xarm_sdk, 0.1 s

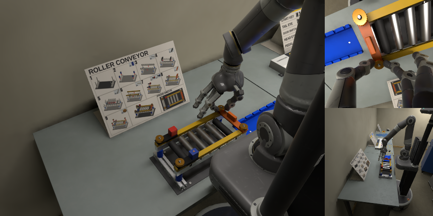R 354 -67 942, 0 4 -100, 35 94 4, 21, tips 0 -23 175, 30 98 175, 0 22 177, -30 98 175. Base. Camera -180 523 1635, 64 -38 -67, -52 -85 -1
arm.set_servo_cartesian([354.2, -67.4, 942.5, 177.9, -0.7, 159.4])
arm.set_gripper_position(117)
arm.move_thumb(0.0, -22.6, 174.9)
arm.move_index(30.3, 98.4, 174.6)
arm.move_middle(0.0, 21.7, 177.2)
arm.move_ring(-30.3, 97.8, 174.9)
base.move(0.0, 0.0, 0.0)

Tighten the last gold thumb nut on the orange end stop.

arm.set_servo_cartesian([356.6, -69.2, 943.3, 177.6, -0.2, 151.4])
arm.set_gripper_position(30)
arm.move_thumb(0.0, 4.9, 161.4)
arm.move_index(30.3, 95.0, 176.0)
arm.move_middle(0.0, -20.4, 154.2)
arm.move_ring(-30.3, 95.0, 176.5)
base.move(0.1, 0.0, 0.0)
